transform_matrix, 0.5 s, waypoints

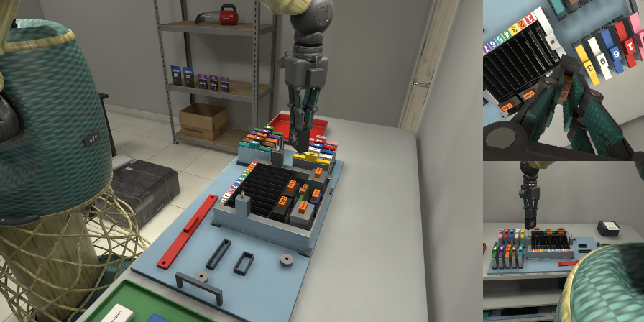R 753 81 1090, 0 0 -100, 84 54 0, 12. Base. Camera 784 -605 1372, -22 83 -51, 97 25 -1
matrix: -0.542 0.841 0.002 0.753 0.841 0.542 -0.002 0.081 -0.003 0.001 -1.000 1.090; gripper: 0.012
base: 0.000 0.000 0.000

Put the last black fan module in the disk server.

matrix: -0.064 0.998 0.000 0.761 0.998 0.064 -0.008 0.047 -0.008 0.000 -1.000 1.083; gripper: 0.000
